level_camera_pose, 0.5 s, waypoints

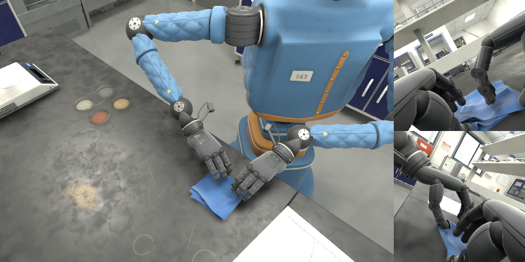R 69 710 470, 36 87 -34, 36 -47 -81, 30, tips 17 23 123, 26 70 125, 6 70 125, -15 71 121. L 120 709 409, -53 80 -27, 54 57 63, 29, tips 17 -25 124, 26 -70 124, 6 -70 124, -15 -70 121. Camera 738, -1 75 66, 100 1 0
R517678368536587466536453419030t500500500i500500500m500500500r500500500 L530677352447580473554557563029t500500500i500500500m500500500r500500500

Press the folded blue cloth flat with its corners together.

R515678369536587466536453419040t498490501 L530678352448581472554556563037t496508500
